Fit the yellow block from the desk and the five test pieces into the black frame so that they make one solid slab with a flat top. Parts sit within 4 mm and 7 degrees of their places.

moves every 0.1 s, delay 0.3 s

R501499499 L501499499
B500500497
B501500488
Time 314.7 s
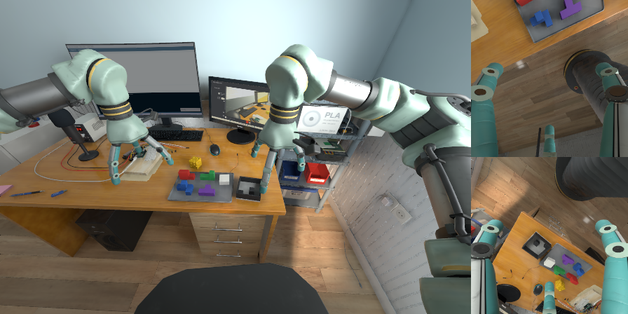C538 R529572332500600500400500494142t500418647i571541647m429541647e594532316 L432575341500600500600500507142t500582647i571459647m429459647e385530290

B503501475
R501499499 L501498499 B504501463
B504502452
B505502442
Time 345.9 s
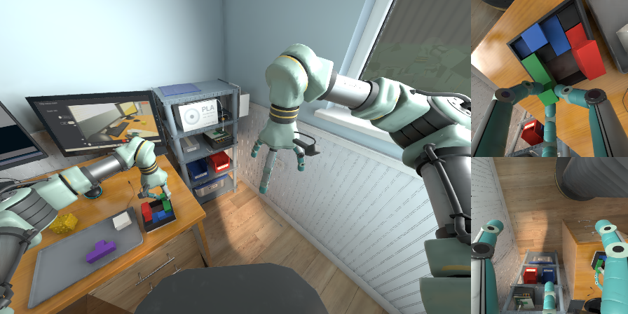C538 R529572332500600500400500494142t500418647i571541647m429541647e594532316 L425634356503600500413503450022t500517644i518491645m482491646e388572295

L501504499
hold
hold
hold
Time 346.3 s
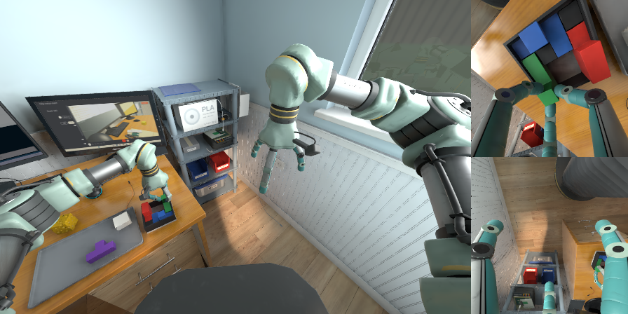C538 R529572332500600500400500494142t500418647i571541647m429541647e594532316 L425636356503600500413503450022t500517644i518491645m482491646e389574295

Lt500497499i491502497m509502496
L500498499t500499500i496501499m504501499
Lt500501500i501500500m499500500
Lt500502500i502499500m498499500
L501498499t500503500i502499500m498499500
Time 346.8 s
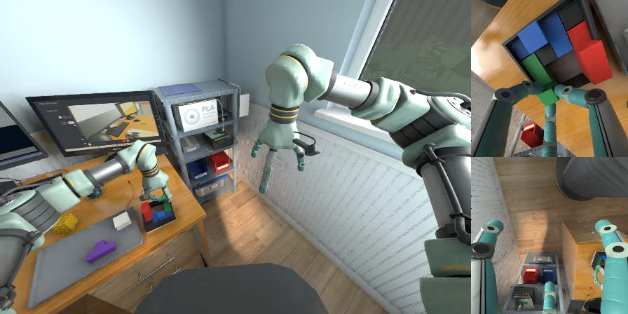C538 R529572332500600500400500494142t500418647i571541647m429541647e594532316 L425637356503600500413503450022t500517644i518491645m482491646e389574295

Lm499499500
hold
L500496499t500505501i503497500m497497500
L498486498500501500500t500514501i510492500m489492500
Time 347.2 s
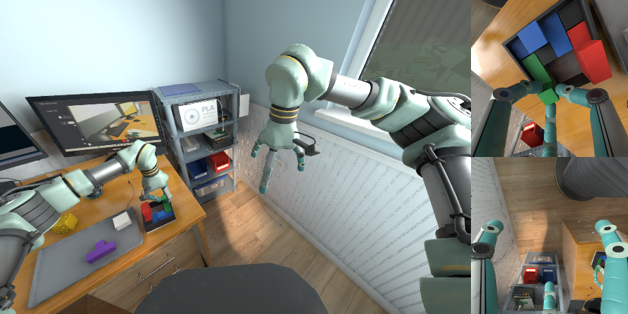C538 R529572332500600500400500494142t500418647i571541647m429541647e594532316 L425637356503600500413503450027t500519645i520490646m480491646e389574295

L493476496500503500500t500520502i515490501m484489501
L474475492501511501500t500517501i513491501
L454481486500519501500
L439489482500528501500m497498500
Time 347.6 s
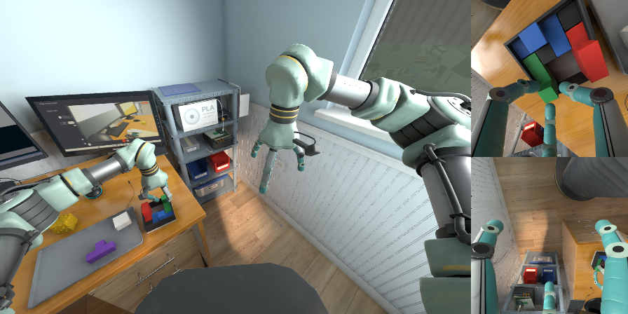C538 R529572332500600500400500494142t500418647i571541647m429541647e594532316 L425634356503600500413503451042t500529646i526486646m474486646e388573295

L434494480500534500500
L433497480500539500500
L434497481500543501500
L435497481500546501500
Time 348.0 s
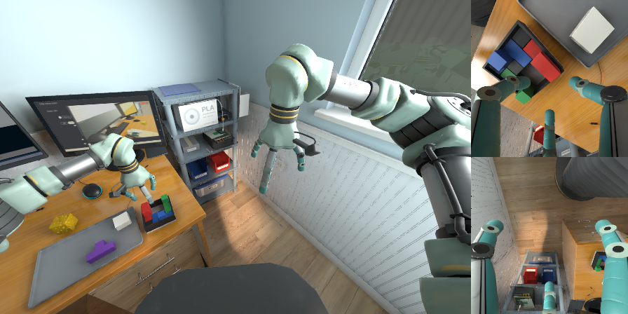C538 R529572332500600500400500494142t500418647i571541647m429541647e594532316 L411628352502600500405502470067t500542647i536479647m464479647e380567288

L434497480500547501500
L434497480501547501500
L434496480501546501500
L434496481501544501500
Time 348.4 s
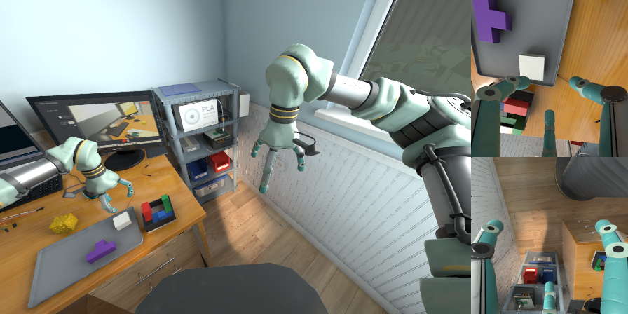C538 R529572332500600500400500494142t500418647i571541647m429541647e595532316 L383628345502600499405502530068t500542647i536479647m464479647e371562277

L435497481501541501500
L438499481501535501500
L444500483501529501500
L457503486500520501500
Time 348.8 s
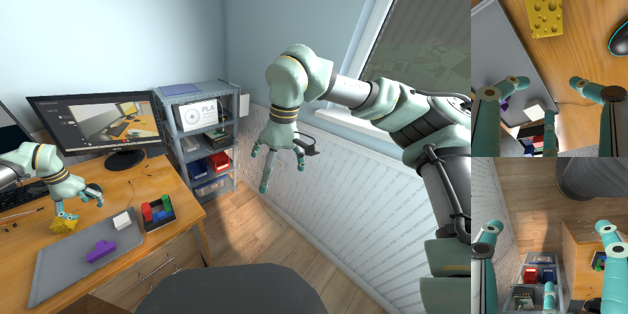C538 R529572332500600500400500494142t500418647i571541647m429541647e595532316 L357627338501600499437501577068t500542647i536479647m464479647e367559269

L471506490500512501500
L487505495500506501500
L496501498
hold
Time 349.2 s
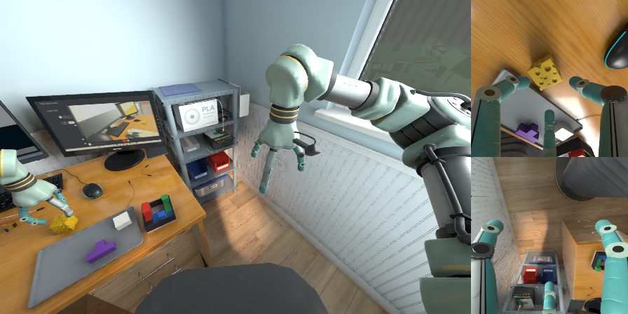C538 R529572332500600500400500494142t500418647i571541647m429541647e595532316 L338628332501600500466500594068t500542647i536479647m464479647e366559268

hold
hold
hold
L500508498500498500500
L499517498500496500500
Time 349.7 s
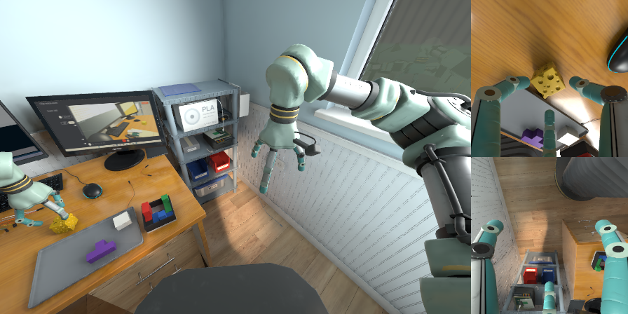C538 R529572332500600500400500494142t500418647i571541647m429541647e595532316 L335630331500600500469500595068t500542647i536479647m464479647e367560269

L499521498
L500517499
L501510499
hold
hold
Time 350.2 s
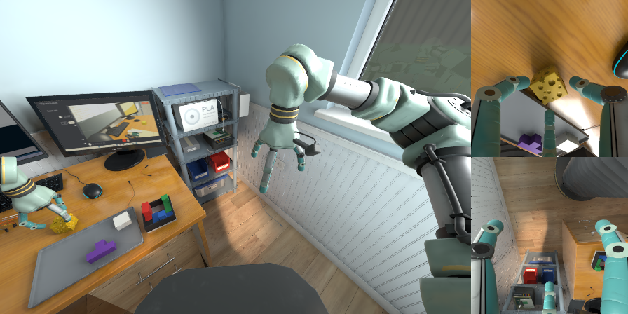C538 R529572332500600500400500494142t500418647i571541647m429541647e595532316 L334635331500600500466500594068t500542647i536479647m464479647e368562270

hold
hold
Lt500496500i496502500m504502500
Lt500489500i490506500m510506500
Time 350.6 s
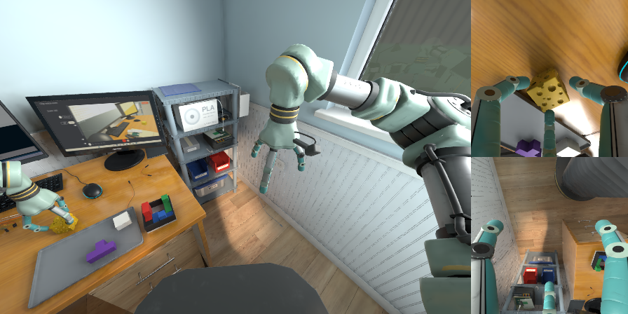C538 R529572332500600500400500494142t500418647i571541647m429541647e595532316 L334638331500600500466500594068t500542647i536479647m464479647e368564271

Lt500496499i495503499m505503499
Lt500498500i498502500m502501500
Lt500499500i498501499m502500499
Lt500494499i492504498m508503498
Lt500490498i487506497m513506497
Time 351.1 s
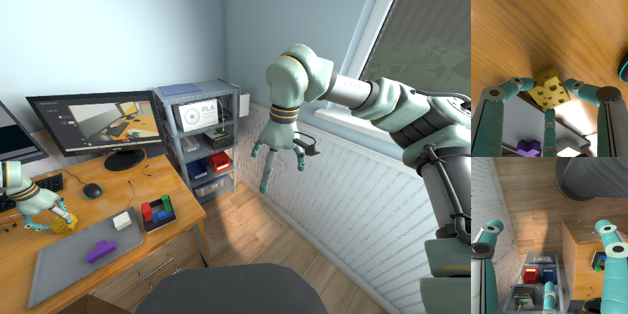C538 R529572332500600500400500494142t500418647i571541647m429541647e595532316 L334638331500600500466500594055t500535647i531482647m468483647e368564271

Lt500490497i485507495m515508495
hold
Lm514507496
hold
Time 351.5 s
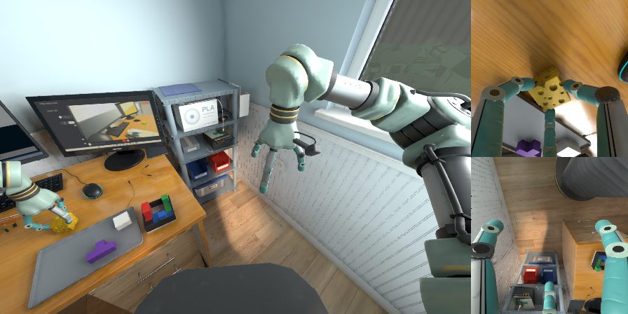C538 R529572332500600500400500494142t500418647i571541647m429541647e595532316 L334638331500600500466500594052t500532646i531484646m469483646e368564271

Li486506496
Lm515506496
hold
hold
hold
L502498499
L503497499
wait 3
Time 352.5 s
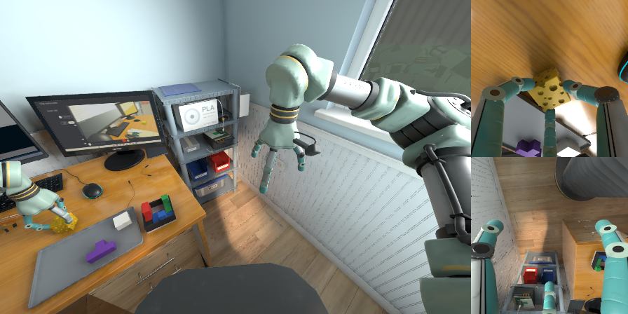C538 R529572332500600500400500494142t500418647i571541647m429541647e595532316 L334638331500600500466500594051t500531646i530484646m469484646e368564271

L507485500501501500500
L515473501501504500500
L533465505501511500500
L550467508501518501500
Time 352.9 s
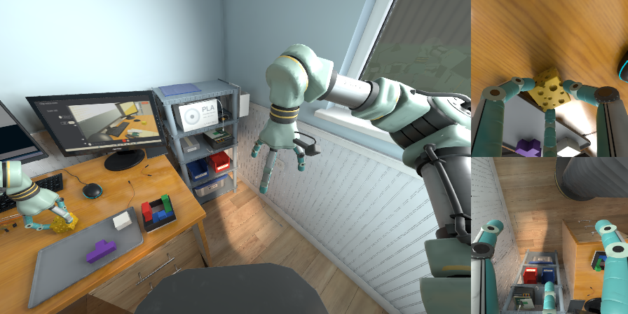C538 R529572332500600500400500494142t500418647i571541647m429541647e595532316 L335638331500600500466500594051t500531646i530484646m469484646e368564270

L564473512502526500500
L570480513502532500500t500493498m515505495
L572486513502538500500
L572488513502540499500
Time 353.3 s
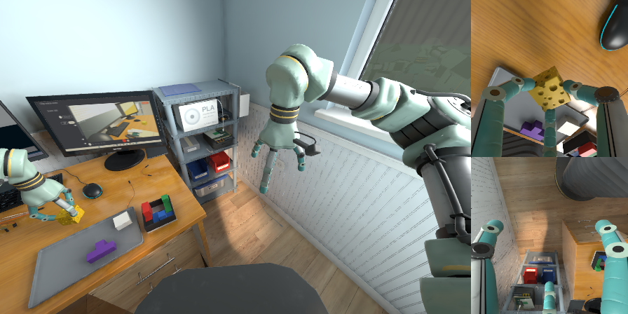C538 R529572332500600500400500494142t500418647i571541647m429541647e595532316 L345628333500600501478499597051t500531646i530484646m469484646e365558265

L572489513502542499500
L572489513502542498500
L573489513502540498500
L572490513502537498500
